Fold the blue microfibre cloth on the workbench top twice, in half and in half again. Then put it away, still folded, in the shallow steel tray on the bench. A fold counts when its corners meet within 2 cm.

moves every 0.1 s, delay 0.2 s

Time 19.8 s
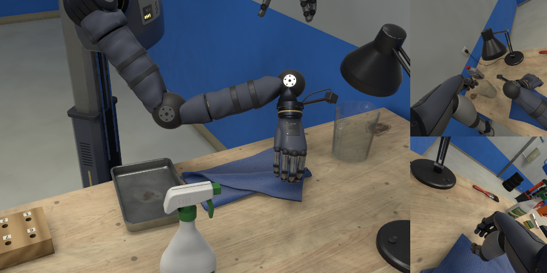C531 R554667487499600498494498400022t515529624i521565625m504566625r488566622l472568609e477638517 L549581537500600500405500532096t515512623i521394624m504394625r487393622l472396602e539549624

R501520500500509500500
R501518500500505500500
R501514499500502499500
R500511500
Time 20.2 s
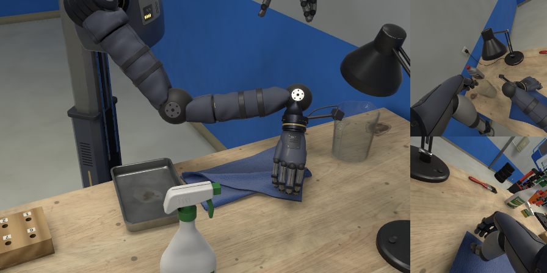C531 R555677487499600498478497402022t515529624i521565625m504566625r488566622l472568609e480636521 L549581537500600500405500532096t515512623i521394624m504394625r487393622l472396602e539549624

R499506500500500500500
hold
Rt500499501
Rm500500501
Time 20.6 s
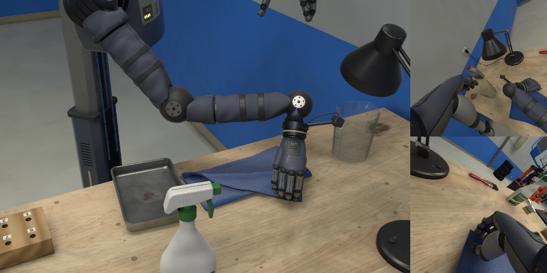C531 R555680487500600498477498403021t515529624i521565625m504565625r488566622l472568609e481636521 L548581537500600500405500532096t515512623i521394624m504394625r487393622l472396602e539549624

Rt500502501i500495500m500497501r500495500l500495500
R499505500t500504500m500496500r500494500
Rt500505500i500494500m500495500r500494500l500494500
Rt500505500i500494500m500495500r500494499l501494500
